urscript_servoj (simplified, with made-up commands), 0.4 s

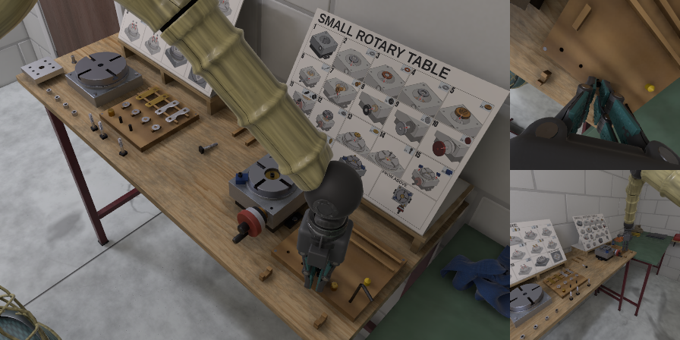R joints 126 18 -45 93 -140 44 -93, 607 -733 906, -1 0 -100, 35 -94 0, 9. Torso joints 656. Base. Camera 181 -946 1650, 53 45 -71, 65 -76 0
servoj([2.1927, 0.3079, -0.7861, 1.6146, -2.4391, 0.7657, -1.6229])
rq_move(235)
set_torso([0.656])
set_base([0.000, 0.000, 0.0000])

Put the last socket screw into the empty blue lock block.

servoj([2.2121, 0.2971, -0.7967, 1.6191, -2.4522, 0.7814, -1.6377])
rq_move(255)
set_base([0.000, 0.000, -0.0001])
